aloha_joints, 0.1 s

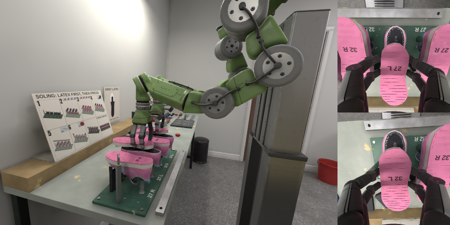R joints -15 -31 70 67 50 -134 -23, 421 -106 959, 0 0 -100, 3 100 0, 59, tips 19 -35 147, 18 41 147, -18 42 147, -18 -37 147. L joints -15 -34 74 64 49 -133 -27, 417 107 959, 0 0 -100, 2 100 0, 54, tips 18 37 146, 18 -33 146, -18 -36 146, -18 36 146. Torso joints 826. Base. Camera 159 704 1219, 23 -95 -18, -97 -25 5
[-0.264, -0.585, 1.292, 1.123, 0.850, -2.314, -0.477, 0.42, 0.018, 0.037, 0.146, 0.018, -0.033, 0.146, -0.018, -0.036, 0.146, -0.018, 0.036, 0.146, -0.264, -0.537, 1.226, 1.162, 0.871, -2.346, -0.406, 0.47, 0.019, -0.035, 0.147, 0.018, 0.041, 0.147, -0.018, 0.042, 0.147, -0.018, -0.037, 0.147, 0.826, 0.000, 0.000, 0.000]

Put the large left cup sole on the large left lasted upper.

[-0.264, -0.584, 1.291, 1.122, 0.849, -2.314, -0.478, 0.31, 0.018, 0.022, 0.144, 0.018, -0.013, 0.142, -0.018, -0.015, 0.142, -0.018, 0.015, 0.142, -0.264, -0.537, 1.225, 1.162, 0.871, -2.345, -0.407, 0.35, 0.019, -0.021, 0.144, 0.018, 0.020, 0.144, -0.018, 0.021, 0.144, -0.018, -0.017, 0.143, 0.826, 0.000, 0.000, 0.000]
